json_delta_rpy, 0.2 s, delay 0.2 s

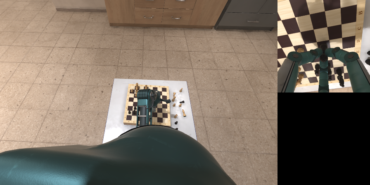R 453 67 497, 0 0 -100, -91 42 0, 7, tips 0 -12 152, 10 6 152, -10 6 152. Camera 94 23 1264, 48 17 -86, 34 -94 0

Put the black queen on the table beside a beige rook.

{"arm": {"position": {"x": 12.9, "y": -32.5, "z": 6.8}, "rotation": {"roll": -0.2, "pitch": -0.1, "yaw": -5.7}, "grip": 0.00}}
